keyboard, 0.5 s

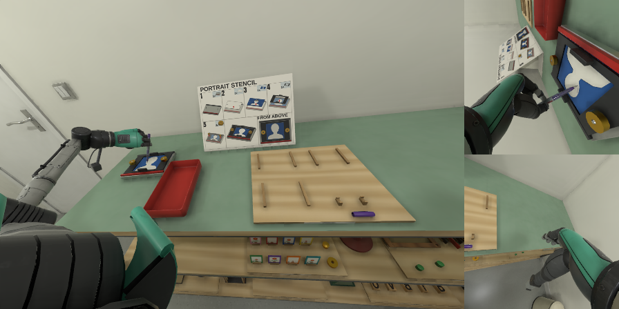R 433 165 111, 0 100 0, 65 0 76, 96, tips 15 -12 123, 21 106 124, 4 106 125, -13 107 122, -28 104 102. L -440 321 603, 2 60 80, -100 0 3, 0, tips 16 -37 125, 18 -56 125, 7 -45 63, -10 -43 56, -22 -42 51. Base. Head 41 26. Camera 407, -9 58 81, 99 14 0

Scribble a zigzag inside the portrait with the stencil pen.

L> d5 f1 w17
